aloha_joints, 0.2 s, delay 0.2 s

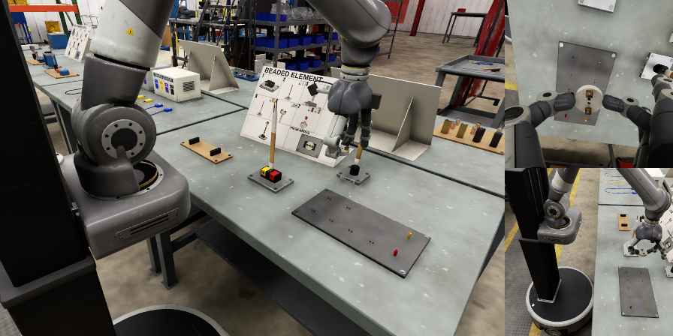R joints 3 17 -20 108 -10 64 -57, 543 -169 182, 1 0 -100, 97 24 1, 37, tips 0 -31 158, 30 101 174, 0 29 160, -30 96 176. Torso joints 710. Camera -52 -535 504, 56 66 -50, 77 -64 2
[0.053, 0.301, -0.346, 1.893, -0.169, 1.112, -1.003, 0.24, 0.000, -0.031, 0.158, 0.030, 0.101, 0.174, 0.000, 0.029, 0.160, -0.030, 0.096, 0.176, 0.710]

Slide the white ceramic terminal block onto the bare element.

[-0.035, 0.201, -0.348, 1.910, -0.247, 1.212, -0.856, 0.14, 0.000, -0.028, 0.156, 0.030, 0.101, 0.174, 0.000, 0.023, 0.157, -0.030, 0.095, 0.176, 0.710]
